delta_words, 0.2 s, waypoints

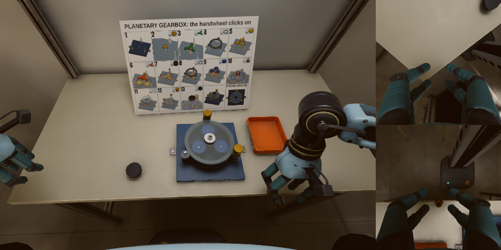R 238 462 117, 1 93 -37, -100 0 -3, 37, tips 19 -27 131, 19 27 131, -19 27 131, -19 -26 131. L -375 402 158, 0 100 0, 77 0 -64, 28, tips 19 22 131, 19 -23 131, -19 -22 131, -19 21 131. Base. Head -1 56. Camera 537, 0 83 56, 100 0 0

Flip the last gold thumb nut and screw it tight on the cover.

R down 19 near 1 open 1t500500500i500500500m500500500r500500500 L open 1t500501500i500500500m500500500r500500500 B500500500
